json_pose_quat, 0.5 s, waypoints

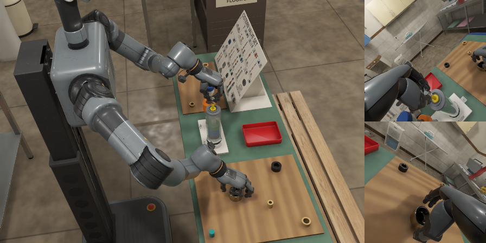R 506 -288 39, 0 0 -100, 93 -36 0, 67, tips 17 5 123, 27 88 125, 6 89 124, -13 40 67. L 479 -9 258, 0 -1 -100, -98 19 0, 6, tips 16 -34 123, 25 -60 124, 6 -53 123, -14 -43 57. Base. Camera 282 -1166 1310, 4 71 -70, 99 -14 -8
{"right": {"position": [0.506, -0.288, 0.039], "rotation": [0.000, -0.826, -0.564, 0.000], "gripper": 0.067, "thumb": [0.017, 0.005, 0.123], "index": [0.027, 0.088, 0.125], "middle": [0.006, 0.089, 0.124], "ring": [-0.013, 0.040, 0.067]}, "left": {"position": [0.479, -0.009, 0.258], "rotation": [0.003, 0.637, -0.771, 0.005], "gripper": 0.006, "thumb": [0.016, -0.034, 0.123], "index": [0.025, -0.060, 0.124], "middle": [0.006, -0.053, 0.123], "ring": [-0.014, -0.043, 0.057]}, "base": [0.000, 0.000, 0.000]}

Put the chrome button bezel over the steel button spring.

{"right": {"position": [0.505, -0.289, 0.028], "gripper": 0.068, "thumb": [0.017, 0.005, 0.124], "index": [0.027, 0.089, 0.125]}, "left": {"position": [0.478, -0.009, 0.246], "gripper": 0.000, "thumb": [0.017, -0.040, 0.121], "index": [0.024, -0.053, 0.122], "ring": [-0.013, -0.042, 0.057]}}
